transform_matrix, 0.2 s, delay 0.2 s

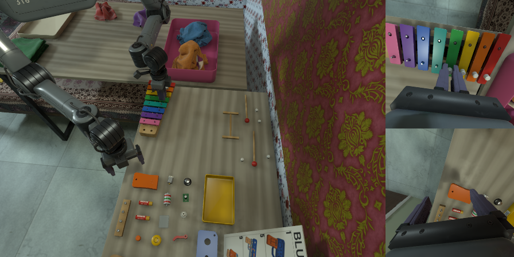R 533 31 905, 0 0 -100, 0 100 0, 94. L 246 261 865, 0 0 -100, -84 55 0, 12. Base. Camera 915 115 1618, -50 22 -84, 41 91 0
right matrix: -1.000 0.000 0.000 0.533 0.000 1.000 0.000 0.031 0.000 0.000 -1.000 0.905; gripper: 0.094
left matrix: -0.546 -0.838 -0.004 0.246 -0.838 0.546 0.000 0.261 0.002 0.003 -1.000 0.865; gripper: 0.012
base: 0.000 0.000 0.000

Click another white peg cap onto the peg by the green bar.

left matrix: -0.545 -0.838 -0.004 0.245 -0.838 0.545 0.001 0.261 0.001 0.003 -1.000 0.863; gripper: 0.000
